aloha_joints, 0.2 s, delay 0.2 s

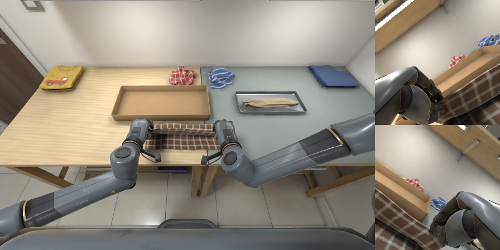R joints 70 60 -124 126 -24 -80 137, 481 -118 82, 49 5 -87, 87 -4 49, 0, tips 15 50 120, 24 53 124, 6 54 124, -14 43 57. L joints 3 57 -54 122 -39 -54 97, 492 157 77, 50 -6 -87, -87 -3 -49, 0, tips 17 -41 123, 24 -58 125, 6 -54 124, -14 -43 57. Torso joints 664. Base. Head 0 54. Camera 123 0 629, 58 0 -81, 0 -100 0
[0.057, 0.998, -0.949, 2.127, -0.674, -0.946, 1.693, 0.00, 0.017, -0.041, 0.123, 0.024, -0.058, 0.125, 0.006, -0.054, 0.124, -0.014, -0.043, 0.057, 1.222, 1.051, -2.164, 2.197, -0.419, -1.404, 2.389, 0.00, 0.015, 0.050, 0.120, 0.024, 0.053, 0.124, 0.006, 0.054, 0.124, -0.014, 0.043, 0.057, 0.664, 0.000, 0.000, 0.000, -0.001, 0.948]

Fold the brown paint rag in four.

[0.002, 0.972, -0.960, 2.066, -0.846, -0.914, 1.798, 0.00, 0.022, -0.073, 0.105, 0.022, -0.038, 0.116, 0.006, -0.039, 0.115, -0.014, -0.043, 0.057, 1.124, 1.004, -2.160, 2.139, -0.520, -1.472, 2.411, 0.00, 0.022, 0.075, 0.105, 0.023, 0.037, 0.116, 0.006, 0.038, 0.114, -0.013, 0.043, 0.056, 0.664, 0.000, 0.000, 0.000, -0.001, 0.948]
